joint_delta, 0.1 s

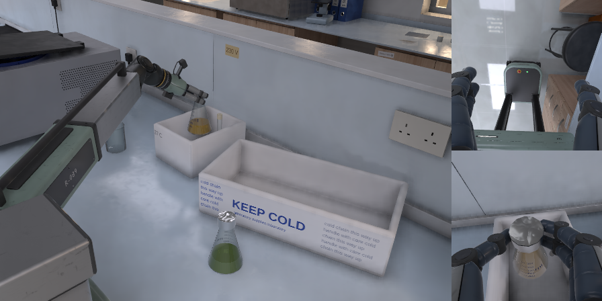R joints 53 95 265 -44 -54 145, 445 -922 218, -6 -84 -53, -100 8 0, 32, tips 0 -26 145, 12 24 146, -12 24 146. L joints -21 116 180 0 -115 111, 558 -25 304, 1 0 -100, 0 -100 0, 126, tips 0 75 145, 12 -74 147, -12 -74 147. Torso joints 670. Camera -532 -91 718, 62 -62 -48, -69 -72 2

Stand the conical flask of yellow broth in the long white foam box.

R500521502510484482485t500521493i500483495m500484495
